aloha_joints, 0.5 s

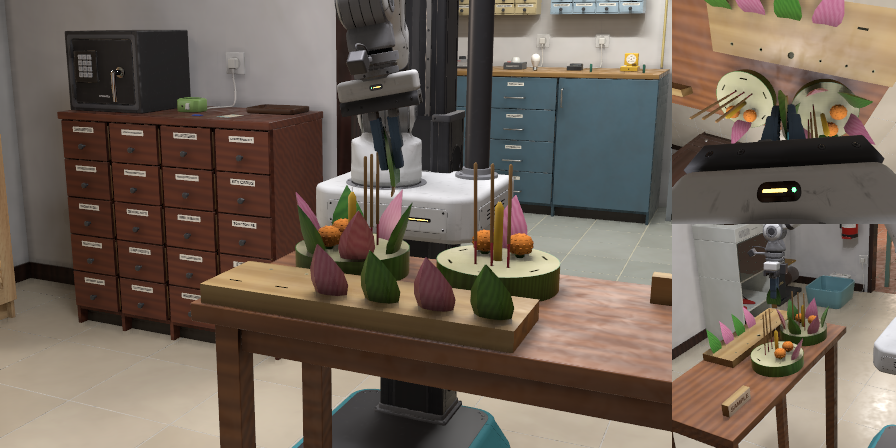R joints -19 21 103 12 55 -2, 534 208 193, -2 18 -98, 25 -95 -18, 10. Torso joints 455. Base. Camera 1652 672 388, -87 -43 -23, -44 90 -1
[-0.337, 0.365, 1.789, 0.216, 0.959, -0.037, 0.09, 0.455, 0.000, 0.000, 0.000]

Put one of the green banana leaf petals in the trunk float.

[-0.531, 0.228, 2.176, 0.334, 0.514, 0.659, 0.07, 0.455, 0.000, 0.000, 0.000]
